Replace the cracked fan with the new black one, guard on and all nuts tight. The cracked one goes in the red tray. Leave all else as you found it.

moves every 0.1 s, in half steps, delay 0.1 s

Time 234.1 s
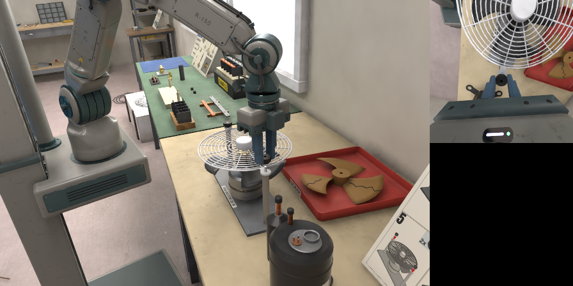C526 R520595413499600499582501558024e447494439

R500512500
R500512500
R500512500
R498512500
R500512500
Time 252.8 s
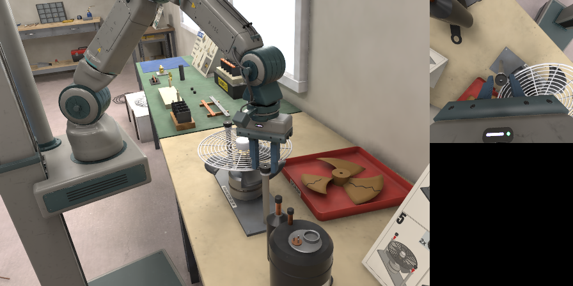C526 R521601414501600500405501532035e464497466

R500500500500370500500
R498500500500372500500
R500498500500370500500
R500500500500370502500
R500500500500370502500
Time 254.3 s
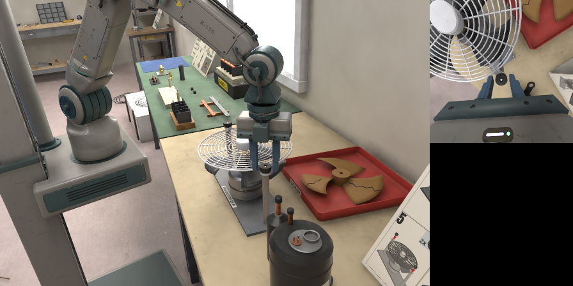C526 R519600413499600500598501478035e452494444

R500500500500370500500
R500500500500388500500
R500498500500434500500
hold
hold
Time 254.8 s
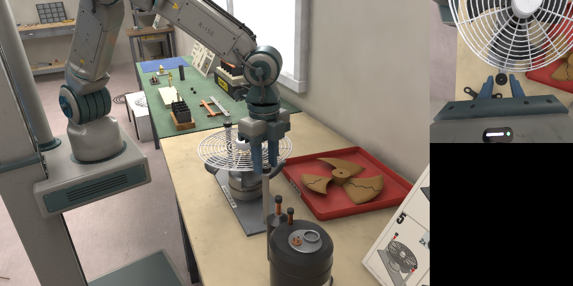C526 R520600413500600499581501559035e449496437

hold
R500500500500500500479
hold
hold
hold
R500500500500520500500
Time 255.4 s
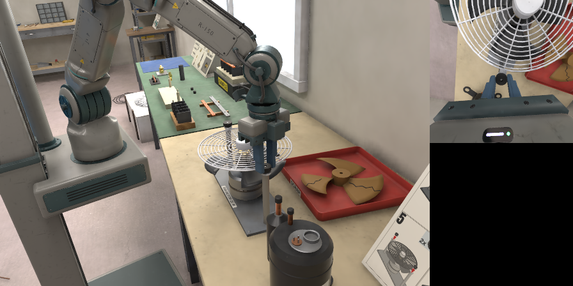C526 R520600413500600499581501559025e449496437

R500502500500566500500
R500502500500606500500
R500502500500626500500
R500502500500630500500
R500502500500630500500
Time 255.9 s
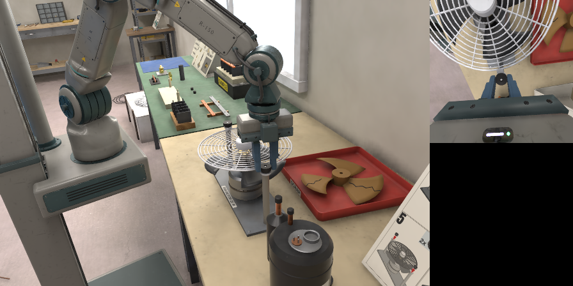C526 R519600413499600500600501491025e452495443

R500502500500630500500
R500502500500630500500
R500502502500630500500
R500502502500630500500
R500502502500630500500
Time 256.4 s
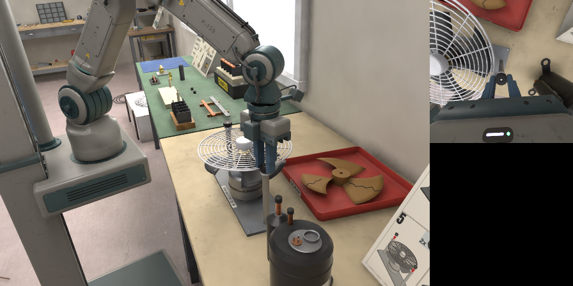C526 R519600414499600501545501411025e455494449

R500502500500630500500
R500502500500630500500
R500502500500630500500
R500502500500630500500
R500502500500630500500
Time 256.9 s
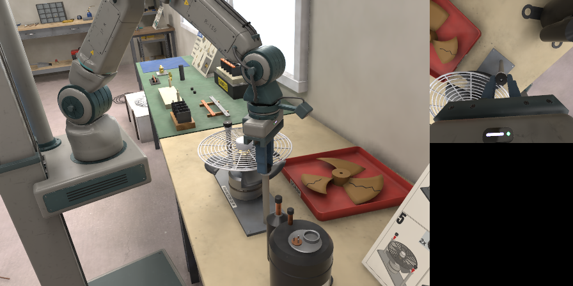C526 R520600415500600501439501420025e459495457

R500502500500628500500
R500502500500628500500
R500502500500630500500
R500502500500630500500
R500502500500630500500
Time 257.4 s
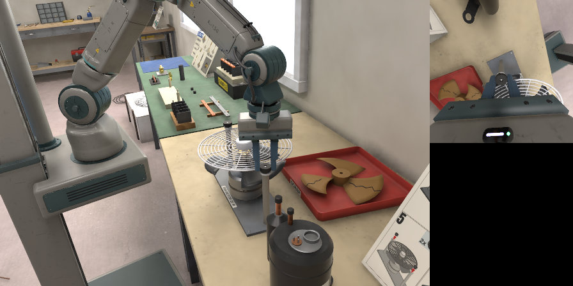C526 R521600414501600500405501530025e465498467

R500502500500630500500
R500502500500630500500
R498502500500630500500
R498502500500612500500
R498502500500566500500
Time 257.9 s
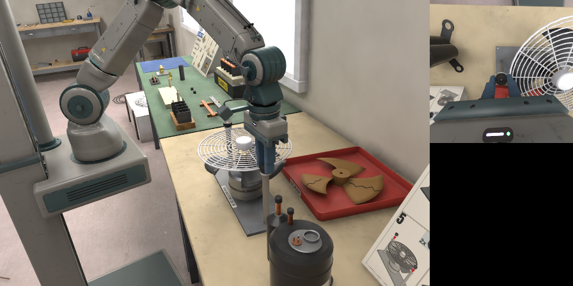C526 R521601413501600499475501597025e470502474

hold
hold
R500500500500500500514
R500500500500500500510
hold
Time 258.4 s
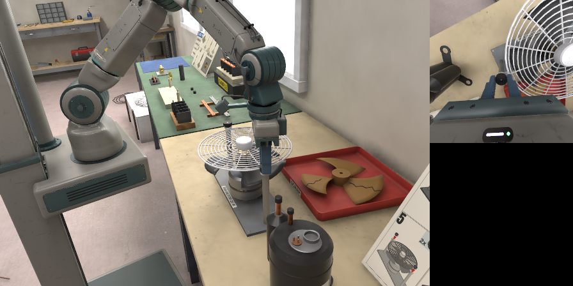C526 R521601413501600499504501600039e471503476

hold
R498500500500496500500
R498500500500458500500
R498500500500412500500
R500500500500380500500
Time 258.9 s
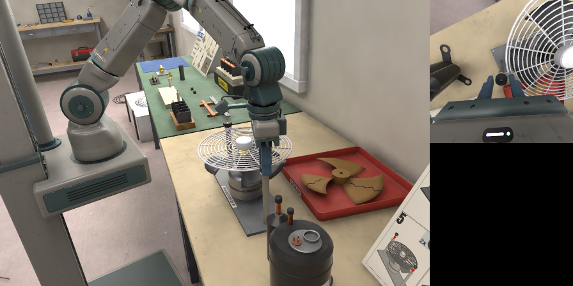C526 R521601413501600499486501599035e470502474

R500500500500372500500
R502500500500370500500
R500500500500370500500
R500500500500370500500
R500498500500370500500
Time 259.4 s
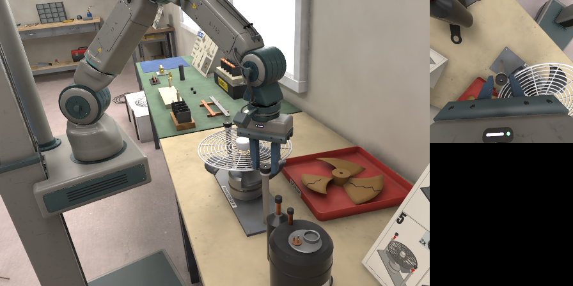C526 R521601414501600500410501543035e465498467

R500498500500370500500
R500500500500370500500
R500500500500370500500
R500500500500370500500
R500500500500372500500
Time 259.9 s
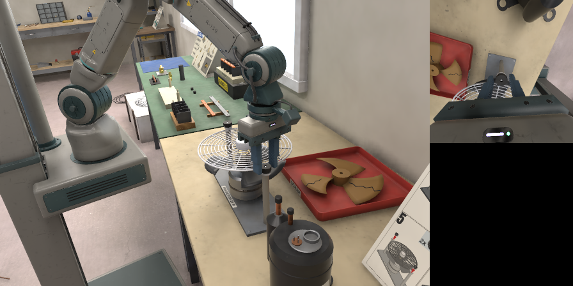C526 R520601415501600501422501437035e460496459

R500500500500372500500
R500500500500370500500
R500500500500370500500
R500500500500370500500
R500500500500370500500
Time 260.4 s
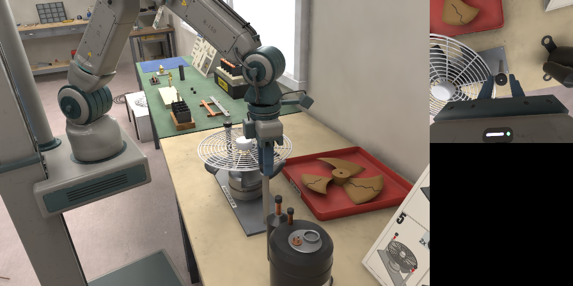C526 R519601415499600501523501403035e456495451

R500500500500370500500
R500500500500372500500
R500500500500372500500
R500500500500370500500
R500500500500370500500
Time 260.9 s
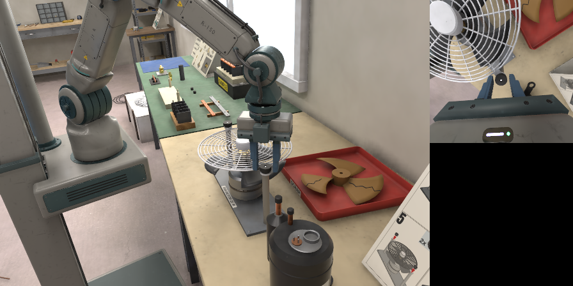C526 R519601413499600500597501478035e452495443

R500500500500374500500
R500500500500410500500
R498500500500458500500
R500500502
hold
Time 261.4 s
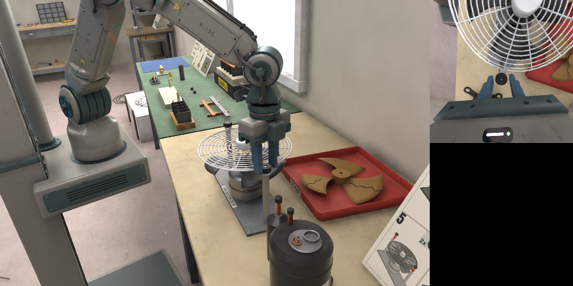C526 R520601413499600499581502559035e449496437

hold
R500500500500500500479
hold
R500500500
hold
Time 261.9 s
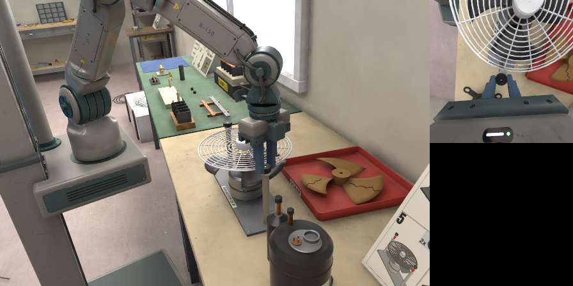C526 R520601413499600499581502559024e449496437

R500500500500518500500
R500500500500558500500
R500500500500594498500
R500500500500610498500
R500500500500614500500
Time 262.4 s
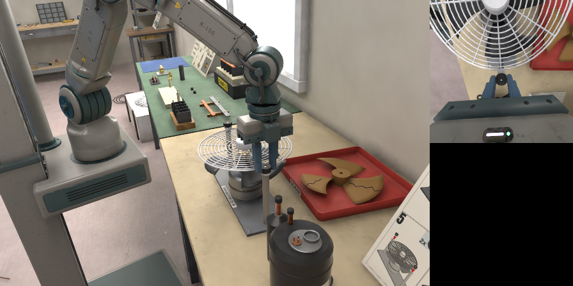C526 R519601413499600499600501509024e451495441

R500500500500614500500
R500500500500614500500
R500500500500614500500
R500500500500614500500
R500500500500614500500
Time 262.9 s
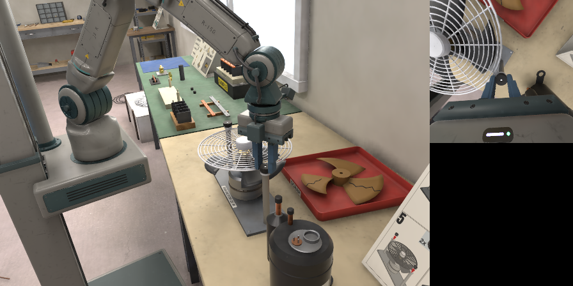C526 R519601414499600501563501422024e455495448

R500500500500614500500
R500500500500614500500
R500500500500614500500
R502500500500614500500
R500500500500614500500
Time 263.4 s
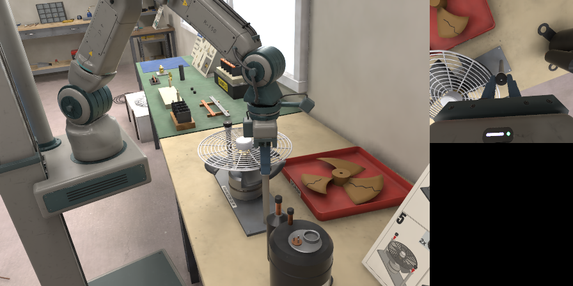C526 R520601415500600502479502402024e458495453

R500500500500614500500
R500500500500614500500
R500500500500614500500
R500500500500614500500
R500500500500614500500
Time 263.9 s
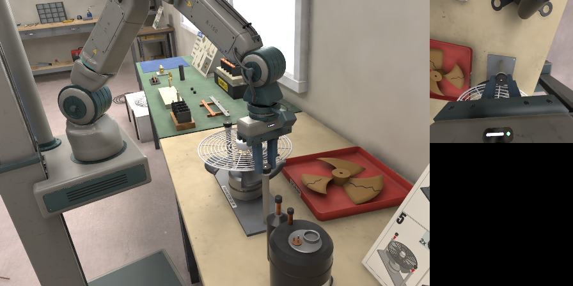C526 R521601415501600501404501473024e462496462

R500500500500614502500
R500500500500616502500
R500500500500600500500
R500500500500560500500
hold
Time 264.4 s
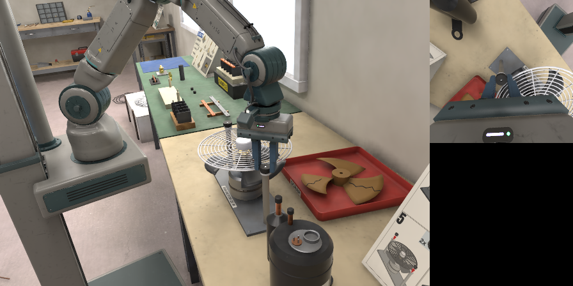C526 R521601414501600500413501550025e466499468

hold
R500500500500504500535
hold
hold
hold
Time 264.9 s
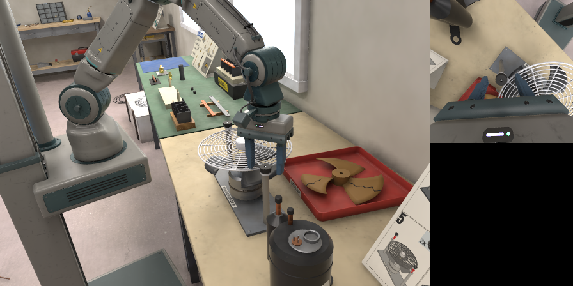C526 R521601414501600500416501554059e466499468

R500498500
R498478500
R498450500
R489426504
R480420513
R471428517
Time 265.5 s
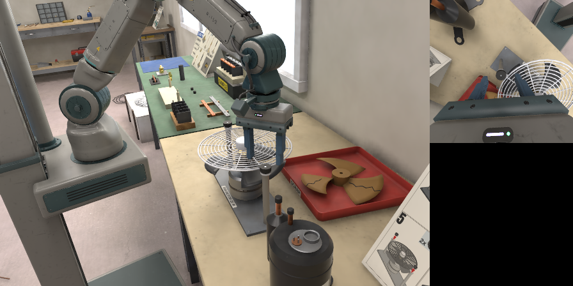C526 R520591414501600500416501554059e460494470

R466438519
R467452515
R476464512
R485480508
R495492505
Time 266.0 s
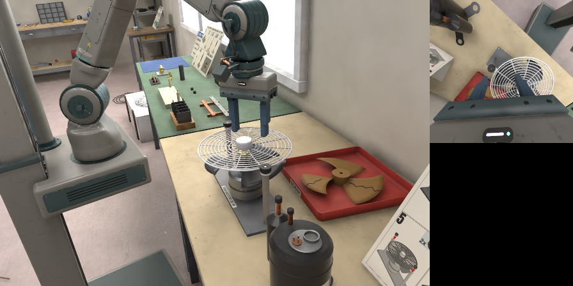C526 R513578418502600500416501554059e451488473

hold
hold
hold
hold
hold
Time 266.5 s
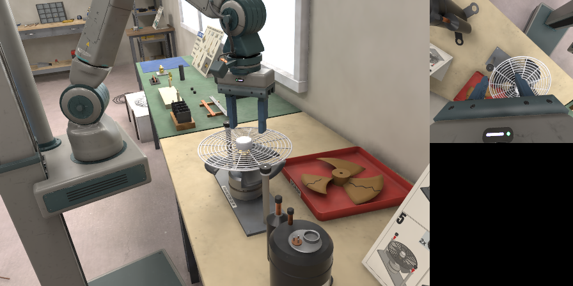C526 R513577419501600500416501554059e450487473

hold
hold
hold
hold
hold
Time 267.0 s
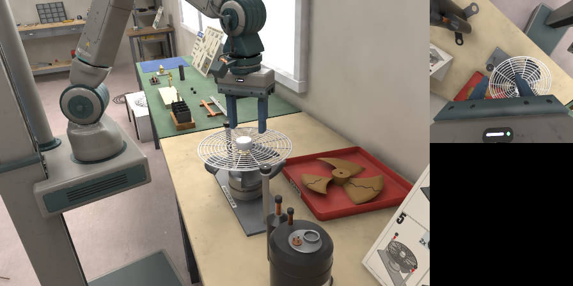C526 R513577419501600500416501554059e450487473

done
